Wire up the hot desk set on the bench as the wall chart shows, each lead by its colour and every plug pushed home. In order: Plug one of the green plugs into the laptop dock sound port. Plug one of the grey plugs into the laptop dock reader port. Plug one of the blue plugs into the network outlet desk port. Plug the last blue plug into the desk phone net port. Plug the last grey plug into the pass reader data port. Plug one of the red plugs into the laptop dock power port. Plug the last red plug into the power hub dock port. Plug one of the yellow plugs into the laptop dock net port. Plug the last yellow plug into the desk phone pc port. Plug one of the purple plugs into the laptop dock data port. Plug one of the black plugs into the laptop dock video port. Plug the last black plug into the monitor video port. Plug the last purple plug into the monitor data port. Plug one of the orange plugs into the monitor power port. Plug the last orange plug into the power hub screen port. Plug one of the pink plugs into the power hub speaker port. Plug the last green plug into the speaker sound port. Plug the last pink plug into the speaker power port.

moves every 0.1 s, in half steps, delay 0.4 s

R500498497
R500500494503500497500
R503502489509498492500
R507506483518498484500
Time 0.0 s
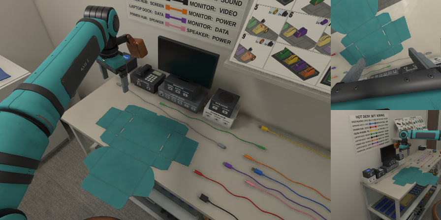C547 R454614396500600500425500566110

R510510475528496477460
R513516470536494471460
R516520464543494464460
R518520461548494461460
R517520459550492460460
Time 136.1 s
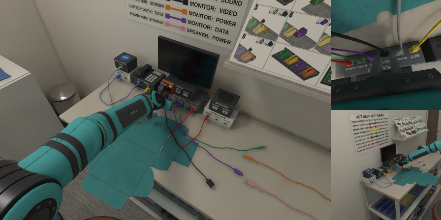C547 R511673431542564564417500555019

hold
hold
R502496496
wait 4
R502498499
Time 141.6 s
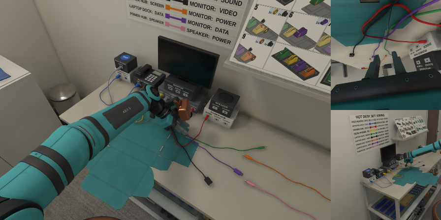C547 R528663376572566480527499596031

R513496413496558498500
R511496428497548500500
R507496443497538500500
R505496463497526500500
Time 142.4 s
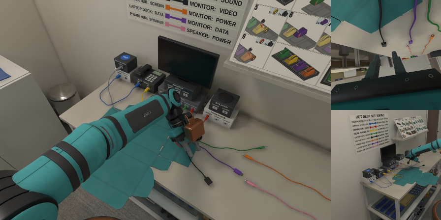C547 R533662346545564438581499558031

R522524467500502500500
R540542443
R553554427
R555560422
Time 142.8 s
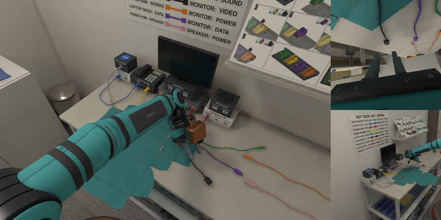C547 R533662345542564436584500555031

R551560428
R536552447
R524542466
R513530480
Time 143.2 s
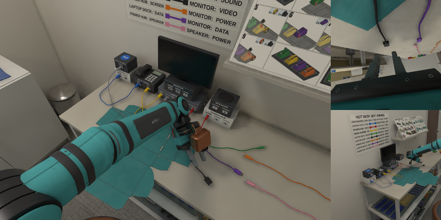C547 R538668338541564435584500554031

R506518490
R502510494
hold
hold
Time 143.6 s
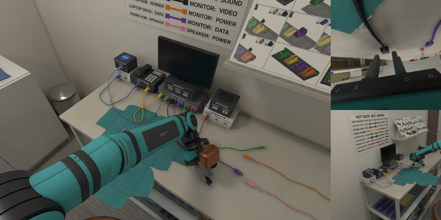C547 R545677328541564435584500554031

hold
hold
hold
hold
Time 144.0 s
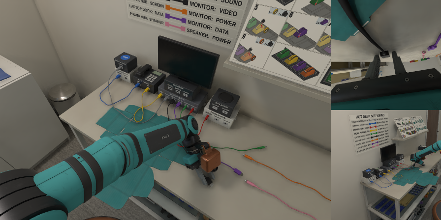C547 R546679327542564435584500554031

R497498501
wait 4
R498498499500500500469
hold
hold
hold
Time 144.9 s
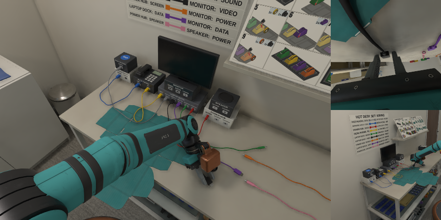C547 R546679327542564435584500554031

R498488499
R499470502
R494454517500490500500
R486446541502476501500
R475446567502460501500
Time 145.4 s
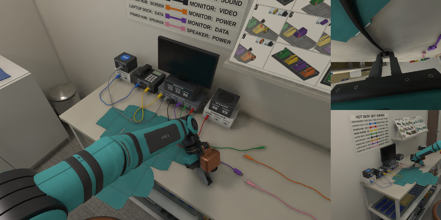C547 R546680327542564435584500554019

R467452589503448502500
R462460603503440502500
R461466611504438501500
R460472613503436500500
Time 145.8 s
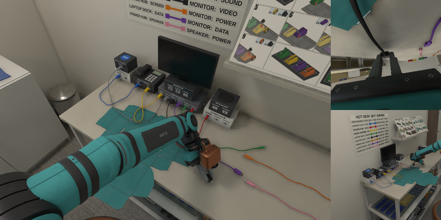C547 R545674330544564437582501558019

R461474616503436500500
R459476617501434502500
R457476617502434504500
R456478618502434504500
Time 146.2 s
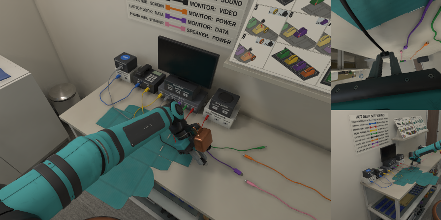C547 R540667345560565453561501579019

R455480619503436501500
R454482618502436502500
R452482617502434502500
R451480616502434502500
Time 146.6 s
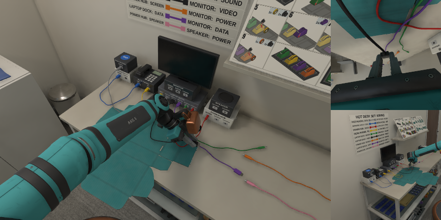C547 R533664364572566477530501595019

R450480616502434500500
R449480618502434500500
R448482619502434499500
R447482617503434499500
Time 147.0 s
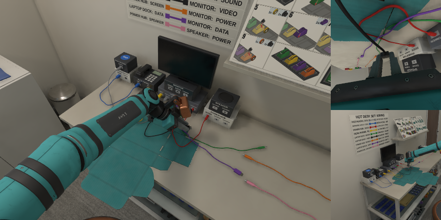C547 R525661385574567506490501600019

R447484617504436500500
R449484615505436498500
R449486613506440499500
R455488602505446497500
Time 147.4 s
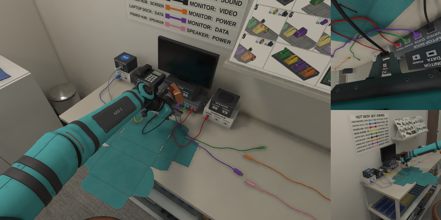C547 R517658404567567532456501590019

R463490589504454498500
R480498570504466499500
R495506551
R505508531
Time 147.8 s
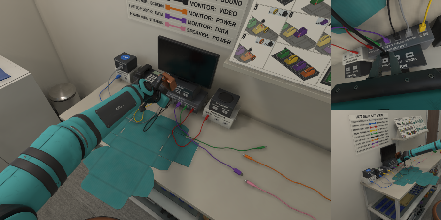C547 R509656422553566554429501570019

hold
hold
hold
hold
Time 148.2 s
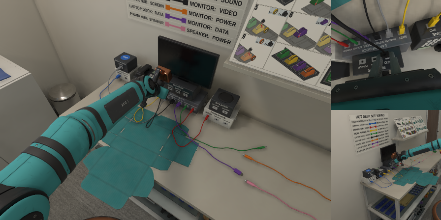C547 R505656433544564563418500557019

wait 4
R502496499
R504494502500498500500
R508494504
R508494509
R508494509
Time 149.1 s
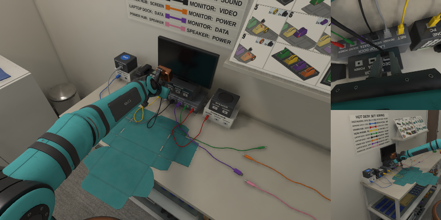C547 R506657435543564564417500556019

R507496510
R508496509
R509496511
R509496511
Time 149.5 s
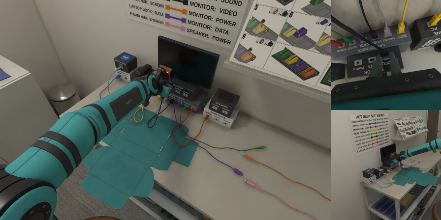C547 R507656437542564564417500555019

R510496512
R510496512
R509496511
R501498497500500500500
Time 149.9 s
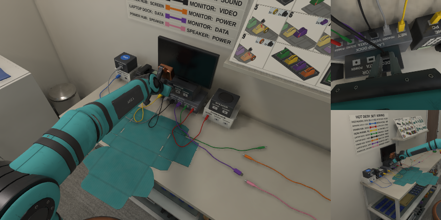C547 R508656438542565564416500555019

R501496497502500499500
hold
hold
hold
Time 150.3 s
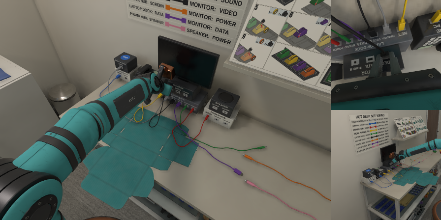C547 R509656439542565563416500555019

hold
R502496499500500500515
R502496499502500499508
hold
R496486491
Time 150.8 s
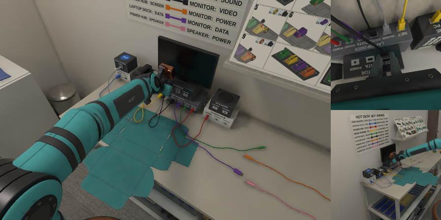C547 R509656439542565564416500555019

R490468480
R497456459500510500500
R516452432498522501500
R544468408498540501500
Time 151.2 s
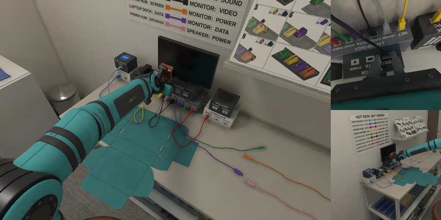C547 R509656439542564564416500555027

R569486387497554502500
R587506377497564502500
R594514372499568501500
R594520372499570501500
